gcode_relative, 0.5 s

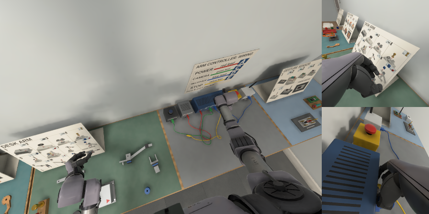R 430 -606 835, 20 25 -95, -32 -90 -30, 1, tips 12 36 107, 22 57 110, 5 45 63, -12 44 56, -28 40 51. L 358 371 1004, 55 -30 -78, -31 -94 14, 24, tips 15 -27 124, 22 -66 125, 5 -67 125, -11 -40 66, -27 -38 60. Base. Head -18 65. Camera 218 -19 1656, 40 -13 -91, -31 -95 0

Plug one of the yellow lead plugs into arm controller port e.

T1 G91 G1 X-32.5 Y-7.8 Z34.3 A0.7 B-13.2 C-1.9 S12.6
T1 M100 (thumb) 1.7 -9.0 0.7
T1 M100 (index) 1.2 10.1 0.4
T1 M100 (middle) 0.0 -1.0 5.9
T1 M100 (ring) 0.0 -3.0 5.9
T1 M100 (little) 0.2 -0.9 3.9
T2 G91 G1 X0.0 Y0.0 Z0.0 A0.0 B0.0 C0.0 S24.3
M100 (base) -0.1 0.0 0.0
